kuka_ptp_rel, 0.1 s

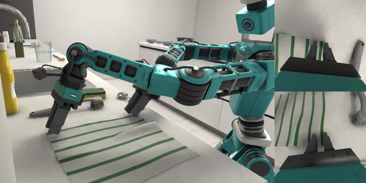R joints 92 -20 -95 64 -114 47 41, 461 312 933, 40 60 -69, 83 -56 0, 24. L joints 83 42 -63 46 53 -85 -134, 633 497 932, 28 30 -91, 73 -68 0, 24. Torso joints 121. Camera 288 961 1210, 23 -93 -30, -97 -25 4

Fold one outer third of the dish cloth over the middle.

R: PTP_REL {A1 -0.26, A2 -0.15, A3 -0.15, A4 -0.34, A5 -0.08, A6 -0.20, A7 -0.13}
L: PTP_REL {A1 -0.24, A2 -0.02, A3 0.01, A4 -0.09, A5 -0.01, A6 0.26, A7 0.01}
